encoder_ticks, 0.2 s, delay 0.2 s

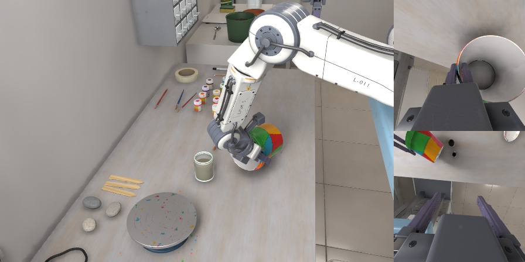R joints 38 0 129 0 51 -38, 504 -358 369, 0 0 -100, 0 -100 0, 80. L joints -22 69 92 62 49 24, 604 -121 78, -37 -57 -74, 84 -55 0, 11. Torso joints 787. Camera 547 680 738, 25 -78 -57, -96 -26 -6
2478,2043,3516,2048,2633,1618,80,1796,2832,3100,2752,2604,2324,11,787

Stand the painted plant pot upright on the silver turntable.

2478,2043,3516,2048,2633,1618,80,1796,2731,3161,2701,2605,2386,0,787
